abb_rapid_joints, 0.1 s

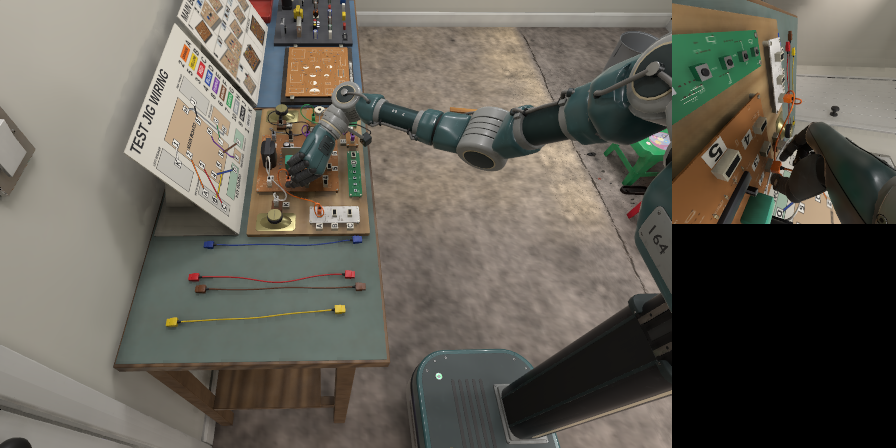R joints 17 33 20 53 -94 78 26, 559 -431 829, 78 4 -62, -2 100 5, 10, tips 15 29 124, 15 65 126, 6 43 73, -10 40 64, -21 39 59. Torso joints 778. Base. Camera 478 207 1550, -3 -57 -82, -100 3 1
MoveAbsJ [16.9,33.1,20.3,53.4,-94.2,78.1,26.2], vmax, fine, tool0;
g_MoveTo 10.1;
Set_thumb [15.5,29.1,124.4];
Set_index [15.3,64.8,125.7];
Set_middle [6.3,43.5,73.2];
Set_ring [-9.5,40.3,63.5];
Set_little [-21.3,39.2,58.6];
Set_torso [777.7];
Set_base [0.0,0.0,0.0];

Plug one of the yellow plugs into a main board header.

MoveAbsJ [13.8,33.9,21.0,59.2,-93.9,78.7,30.5], vmax, fine, tool0;
g_MoveTo 10.8;
Set_thumb [15.5,28.5,124.4];
Set_index [15.1,64.6,125.6];
Set_middle [6.3,43.5,73.9];
Set_ring [-9.6,40.3,64.8];
Set_little [-21.3,39.2,59.6];
